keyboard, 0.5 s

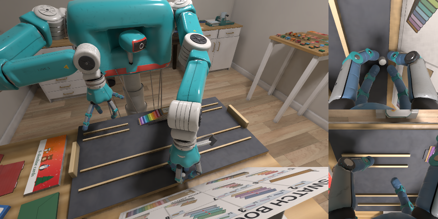R -220 391 432, 0 100 0, 89 0 -45, 45, tips 0 -29 123, 96 0 108, 0 29 123, -96 0 108. L 58 457 232, 5 99 -15, 89 -11 -44, 24, tips 0 19 123, 19 0 123, 0 -18 123, -19 0 123. Base. Camera 495, 0 65 76, 100 1 0

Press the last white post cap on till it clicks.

L> a1 f4
